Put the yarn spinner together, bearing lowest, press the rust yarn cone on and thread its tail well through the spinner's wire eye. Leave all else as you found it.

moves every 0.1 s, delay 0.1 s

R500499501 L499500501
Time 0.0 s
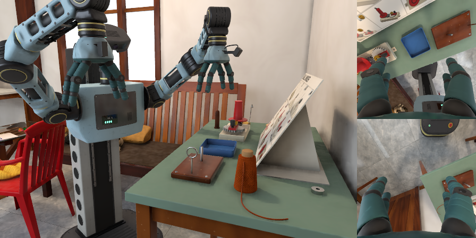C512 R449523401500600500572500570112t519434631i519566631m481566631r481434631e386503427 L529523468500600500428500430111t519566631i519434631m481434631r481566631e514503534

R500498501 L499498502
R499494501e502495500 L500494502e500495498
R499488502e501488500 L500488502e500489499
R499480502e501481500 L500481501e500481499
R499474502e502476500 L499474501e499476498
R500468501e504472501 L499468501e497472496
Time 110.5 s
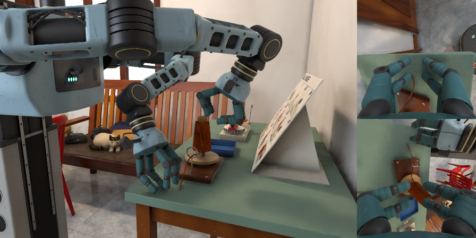C512 R519540412453587518420450532020t519482609i519518609m481518609r481482609e476489368 L489573390536586465423549540021t518519631i519481632m481481631r481519631e503500473

L493479506
L491465506
R498499499 L491456505
L492454502
L494459501
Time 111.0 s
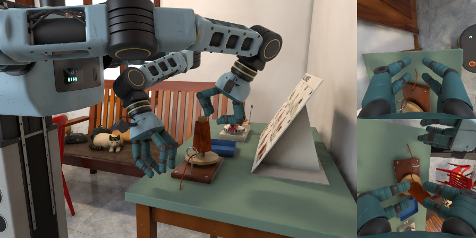C512 R519540412453587518420450532020t519482609i519518609m481518609r481482609e476489368 L486562392536586464423549540021t518519631i519481631m481481631r481519631e504495474

L495472500
hold
hold
L499498500
hold
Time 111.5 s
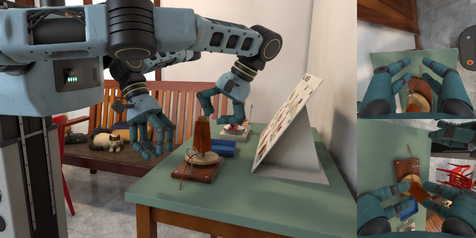C512 R519540412453587518420450532020t519482609i519518609m481518609r481482609e476489368 L485553392536586465423549540021t518519631i519481631m481481631r481519631e504490475

hold
hold
hold
hold
hold
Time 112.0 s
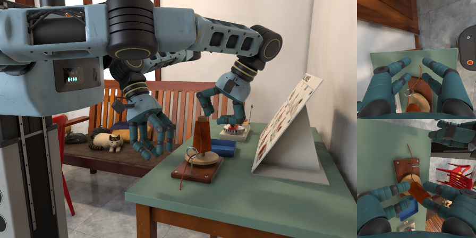C512 R519540412453587518420450532020t519482609i519518609m481518609r481482609e476489368 L485553392536586465423549540021t518519631i519481631m481481631r481519631e504490475

hold
hold
hold
hold
hold
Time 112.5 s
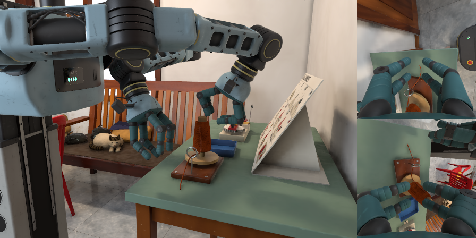C512 R519540412453587518420450532020t519482609i519518609m481518609r481482609e476489368 L485553392536586465423549540021t518519631i519481631m481481631r481519631e504490475

done
